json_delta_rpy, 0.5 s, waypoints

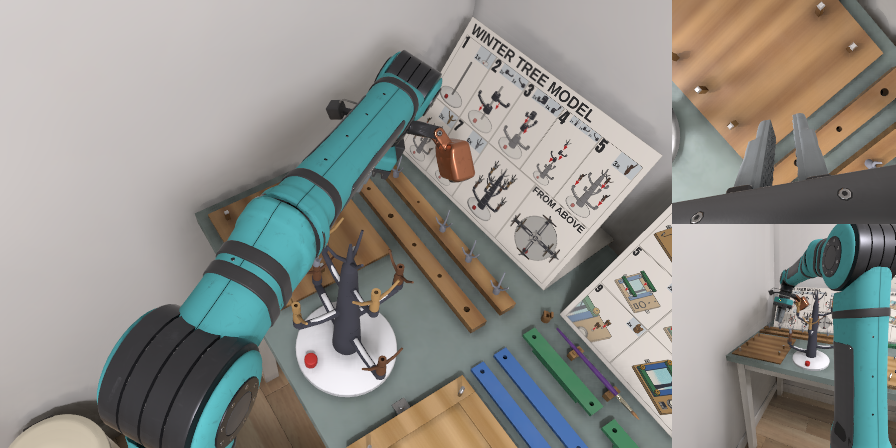R 691 -265 115, -1 32 -95, 100 1 -1, 18. Base. Camera 16 -215 925, 58 -1 -81, -2 -100 0

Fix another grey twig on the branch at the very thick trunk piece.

{"arm": {"position": {"x": 115.4, "y": -47.3, "z": -32.1}, "rotation": {"roll": -2.7, "pitch": -0.2, "yaw": -47.2}}}
